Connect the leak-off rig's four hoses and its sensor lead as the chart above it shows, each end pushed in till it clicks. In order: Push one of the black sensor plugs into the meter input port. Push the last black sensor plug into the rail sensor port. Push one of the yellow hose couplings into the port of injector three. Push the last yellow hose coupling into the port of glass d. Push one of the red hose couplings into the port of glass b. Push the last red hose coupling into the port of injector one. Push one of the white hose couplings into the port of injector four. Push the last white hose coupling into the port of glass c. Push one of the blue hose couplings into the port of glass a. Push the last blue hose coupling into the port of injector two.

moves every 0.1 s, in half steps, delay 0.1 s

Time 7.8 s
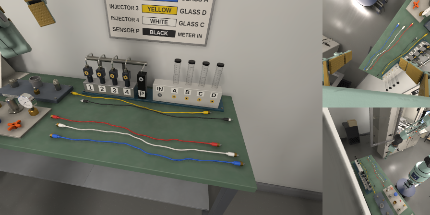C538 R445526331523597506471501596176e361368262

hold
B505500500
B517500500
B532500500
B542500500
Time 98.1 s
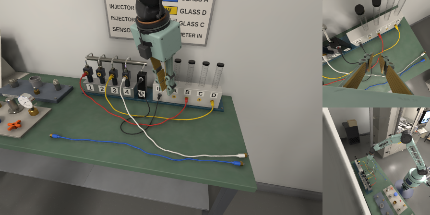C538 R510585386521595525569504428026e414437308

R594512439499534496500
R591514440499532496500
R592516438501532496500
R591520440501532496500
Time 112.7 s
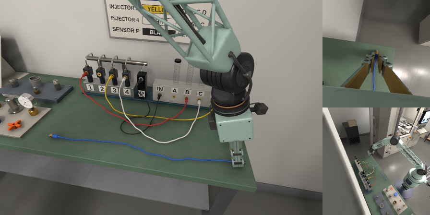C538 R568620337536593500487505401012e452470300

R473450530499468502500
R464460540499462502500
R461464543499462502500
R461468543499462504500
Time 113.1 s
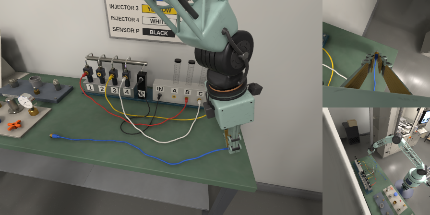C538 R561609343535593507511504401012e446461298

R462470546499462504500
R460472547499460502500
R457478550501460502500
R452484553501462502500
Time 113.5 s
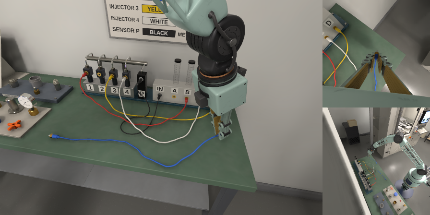C538 R553603353532594515538502408012e440456299

R452490555499462502500
R449496558499462502500
R444500561499462504500
R443506565501460504500
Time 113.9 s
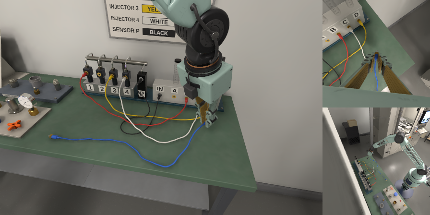C538 R542602364526594522562501422012e436452301

R442508567501460502500
R440510566501462502500
R440510566499462502500
R440510566500462500500
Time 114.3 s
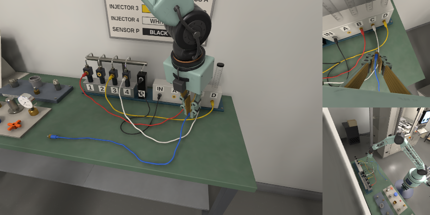C538 R530603378519594527581500442012e433452307

R442512567502462501500
R448514569501462502500
R457520573501462502500
R477530577499466502500
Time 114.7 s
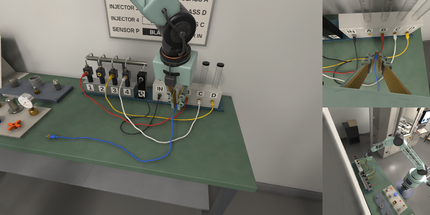C538 R518606392511595530594500467012e431454313

R496536576502472501500
R506528560502482501500
R507512543504492499500
R504500522
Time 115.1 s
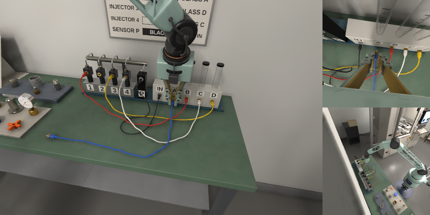C538 R517612406505595531599500484012e434464323

R502502507502500499500
hold
hold
R501498504
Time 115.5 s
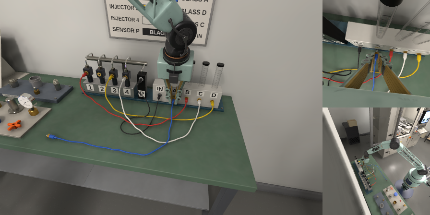C538 R517612408505595532599500484012e434465324

R502498509502502501500
R502500509
R502500507
R502500509
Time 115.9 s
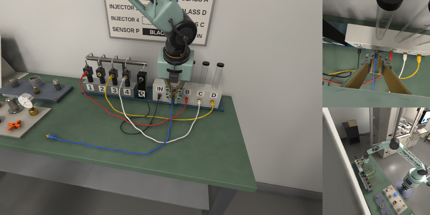C538 R518612410505594533599500483012e434466324

R503500513
R502500515
R504500516
R504500516
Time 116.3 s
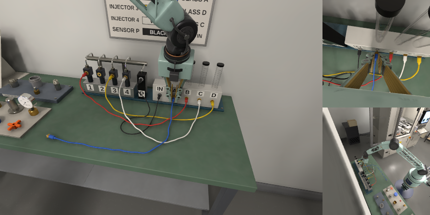C538 R518612411505595532599501484012e435467325

R506500516
R506500516
R505500518
hold
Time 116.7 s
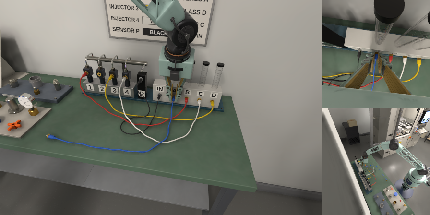C538 R518612413504595532599501484012e435468326

R504500509
R503500505
R502500501
R500500500
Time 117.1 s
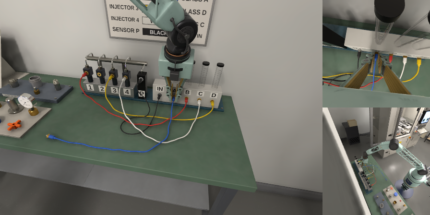C538 R518612413505594532599501484012e435468326

hold
hold
hold
R502500501500500500514
hold
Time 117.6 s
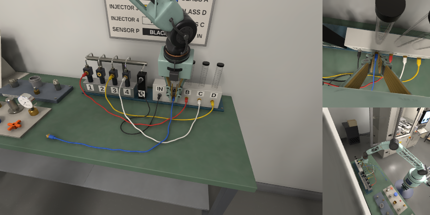C538 R518612413505594533599500483012e434467326

R500500500
hold
hold
hold
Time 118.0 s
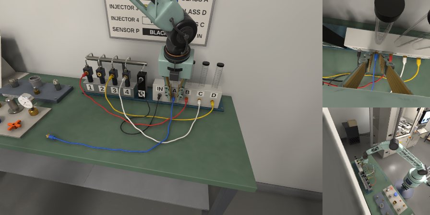C538 R518612413505594533599500483027e434467326

R497478495500496500500
R491456487500492500500
R470436475501482498500
R447436467501474498500
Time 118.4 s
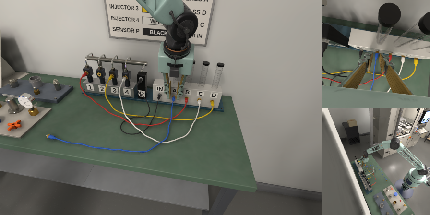C538 R517606411505594533599500487027e433464324

R426440461498468499500
R418446461498464501500
R411456461498462501500
R408462458498462501500
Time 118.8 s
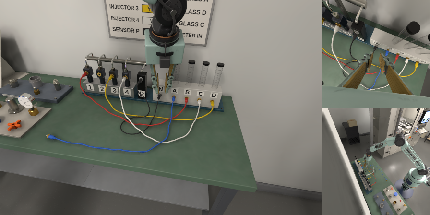C538 R501594403499594534599497511027e424450317

R407472460498462501500
R407482460497462503500
R407490460497462503500
R407496460497462503500
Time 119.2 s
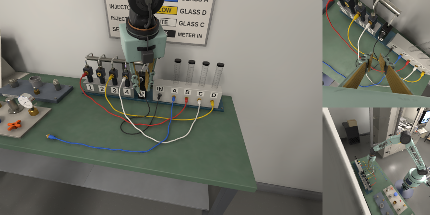C538 R482588394493594533593495537027e414438311

R407500460497460503500
R409504460497460503500
R408506458499460504500
R408506458499462504500
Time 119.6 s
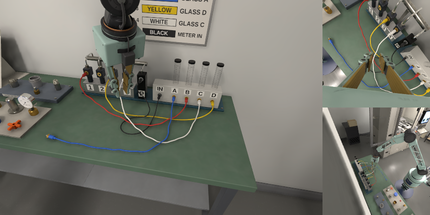C538 R463588386485594529579493560027e406431307

R408508458497462503500
R407508460497462503500
R405514459499460504500
R405518459499462502500
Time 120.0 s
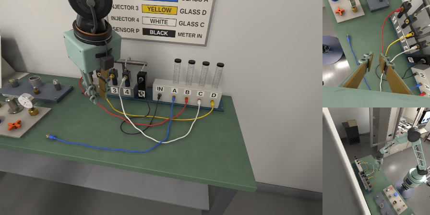C538 R444590377479594525560493579027e399426304

R405524459499462502500
R406530457498464501500
R408540458497466503500
R409544460497468503500
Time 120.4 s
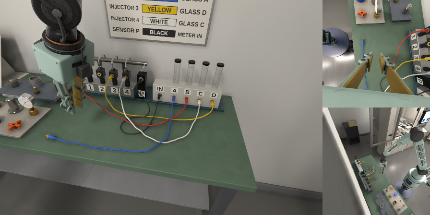C538 R424595368474595519538492592027e393422303

R421546464499470502500
R430542468499474502500
R447532475499482502500
R465522484498490501500
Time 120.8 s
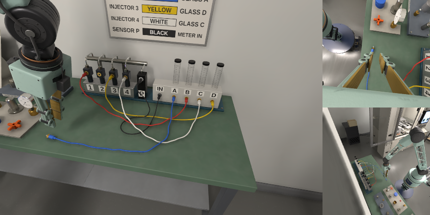C538 R408605361470594514519491598027e390423307

R482510491497494503500
hold
R502500501499500502500
hold
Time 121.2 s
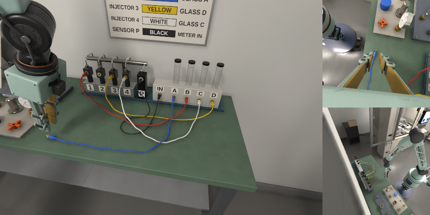C538 R405606359469594512515492599026e390423308

hold
R496512499500506500500
R490524497500514500500
R484542498500520500500
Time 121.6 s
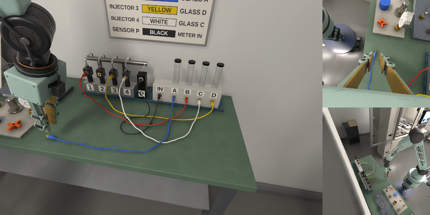C538 R404608359469594513518492598027e391424309

R482552497500522500500
R490552499501516498500
R498542499
R500530500
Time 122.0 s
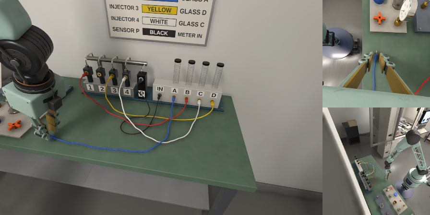C538 R401618359471594517530492595027e395428313

R501524502
R500512500
R500504500
hold
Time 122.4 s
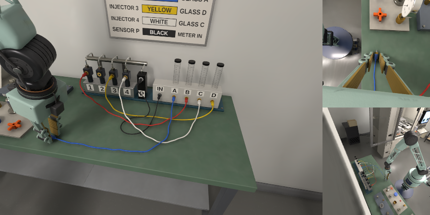C538 R401622359471594517530492595026e397431316

hold
R500504500502500501474
hold
hold
R499502502500500500500
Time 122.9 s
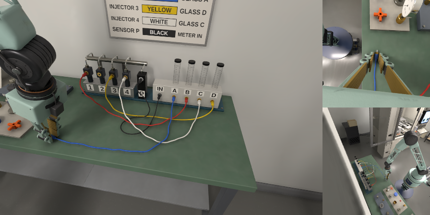C538 R402622359471594517531492595014e398431316

hold
hold
hold
hold
R499478502500506500500
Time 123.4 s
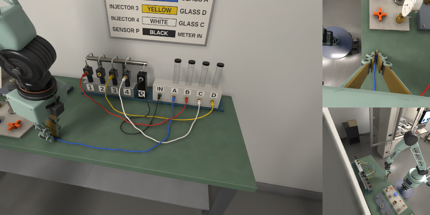C538 R402622359471594517531492595012e398431316

R500454506500514500500
R506438516498524499500
R515440529498532501500
R518444538497536503500
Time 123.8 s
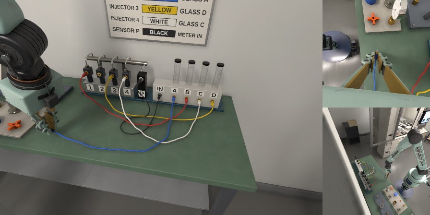C538 R402613362475595520543492590012e392426311

R520448541499536502500
R519452545500538500500
R519456543500538500500
R522460548500538500500
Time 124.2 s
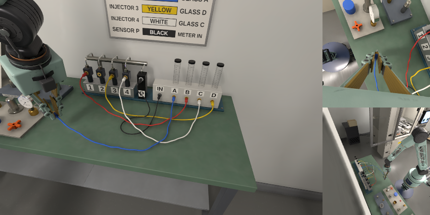C538 R406602370480595524566495575012e384420307

R523464550499538502500
R525472553499538502500
R526476555500538500500
R528482557502538501500
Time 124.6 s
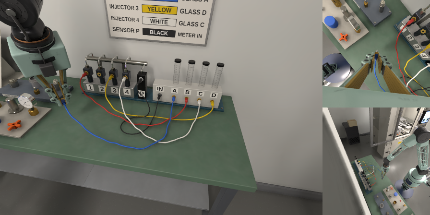C538 R412595381486595527584497554012e380418306

R527486559502538501500
R528490562502538501500
R528492564500538500500
R530494564500538500500
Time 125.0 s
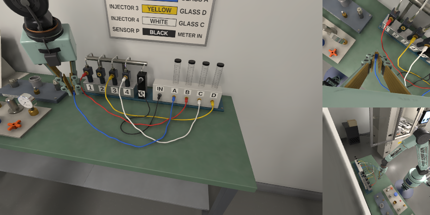C538 R417592393493595530596499529012e378419310

R530492564502538499500
R529494566502536499500
R526496570502536501500
R522506577502534501500
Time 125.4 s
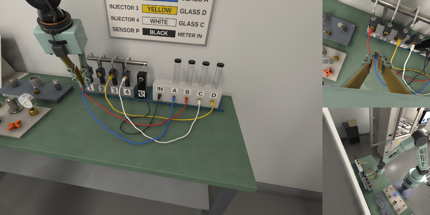C538 R424591407500596530600500502012e378422316

R518510578502528499500
R511510563502518499500
R507504543
R502500521
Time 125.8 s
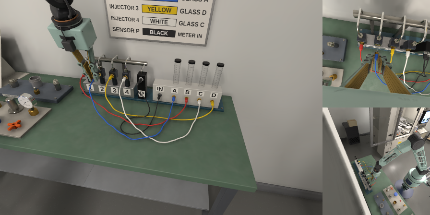C538 R427593422504596528599501484012e379428326

hold
R500500500502500499500
hold
hold
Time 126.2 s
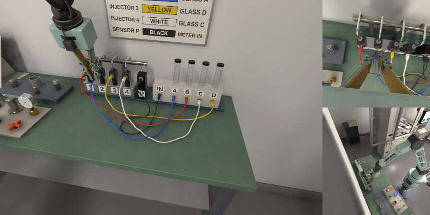C538 R427593423505595530599500484012e379429327

R501500502498502501500
R502498507496502501500
R502500509
R500500508
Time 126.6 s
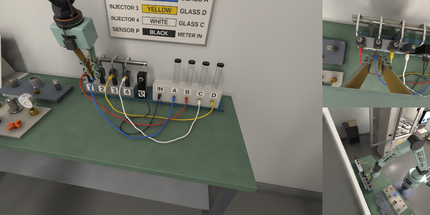C538 R428593424505596528599500483012e379429328

R501500511
R503500513
R503500513
R504500516
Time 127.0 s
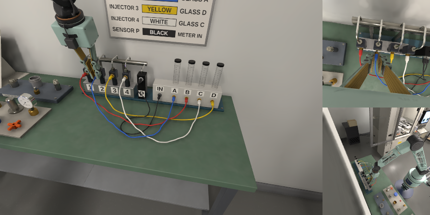C538 R428593426505596528599500483012e379430329

R503500518
R503500518
R503502518
R503502518
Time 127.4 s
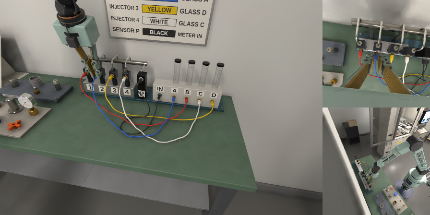C538 R428592428504596527599500483012e379431331

hold
hold
R503500505
R502500501
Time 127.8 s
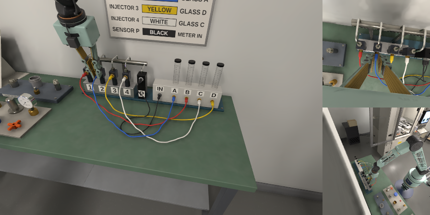C538 R428593428504596527599500483012e379431331

R500500500
hold
hold
R500500500500500500514
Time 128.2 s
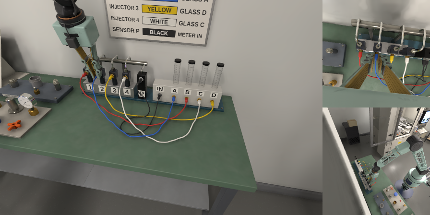C538 R428593428505596527599499483012e379431331

hold
hold
R500500500
hold
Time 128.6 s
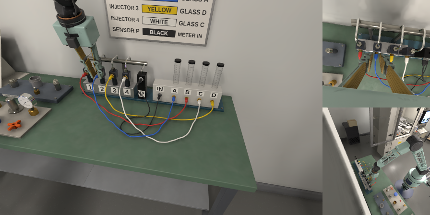C538 R428593428505596528599500483026e379431331

hold
hold
R498478493500500500534
R498454483
R501434459
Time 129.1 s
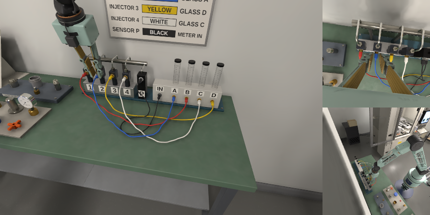C538 R428590427505596528599500483026e378430330

R507434438
R511442416
R512454406499500502500
R513464408
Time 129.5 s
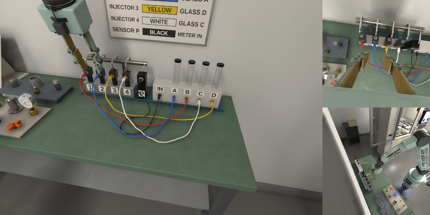C538 R429577413506596529599499483060e374421316

R513468416
R509476436
R507484458
R503494480
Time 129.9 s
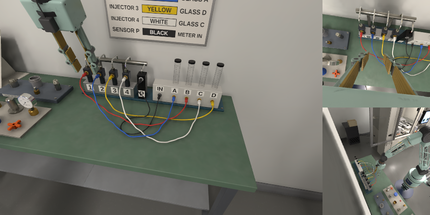C538 R431571397505595530599500483060e372414302

hold
hold
R500500500
hold
